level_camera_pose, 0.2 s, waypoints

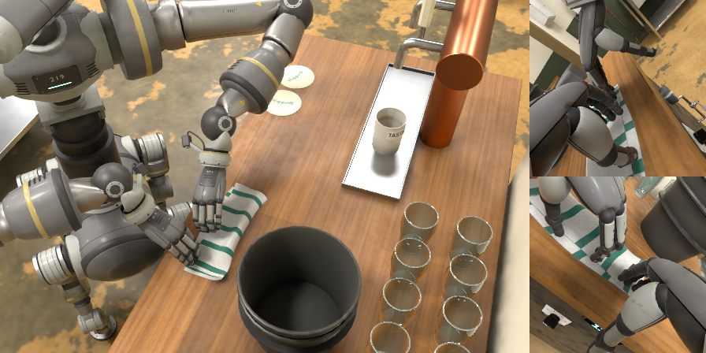R -199 954 636, -4 100 3, 93 4 -35, 81, tips 13 -10 103, 18 89 104, 5 90 105, -11 90 103, -24 88 86. L -133 951 701, 7 97 -22, 28 19 94, 44, tips 11 -11 104, 18 -68 105, 4 -68 105, -11 -68 102, -23 -70 92. Camera 1869, -1 76 65, 100 1 0
R450738409496600503593504465081t500500500i500500500m500500500r500500500l500500500 L467738425507597478528519594044t500500500i500500500m500500500r500500500l500500500

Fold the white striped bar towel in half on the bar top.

R450739408496600503593505464081m498498500r500499500l500499501 L467739425507597478527519594045t503501500i499499501r500499500
